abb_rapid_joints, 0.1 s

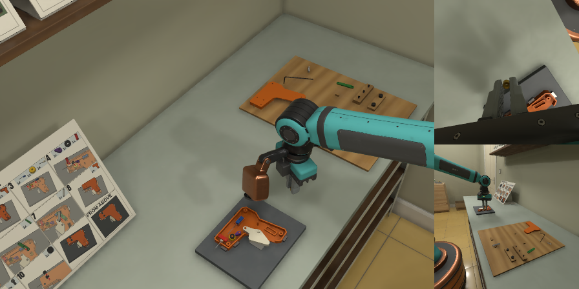R joints -22 -9 117 -1 72 -63, 516 177 81, 0 -2 -100, -100 9 -1, 11. Camera -66 717 1060, 60 -34 -73, -53 -85 -4
MoveAbsJ [-21.7,-9.0,117.3,-1.0,71.7,-62.9], vmax, fine, tool0;
g_MoveTo 11.3;

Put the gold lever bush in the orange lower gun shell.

MoveAbsJ [-29.8,-6.5,115.3,-0.5,71.2,-70.4], vmax, fine, tool0;
g_MoveTo 9.3;
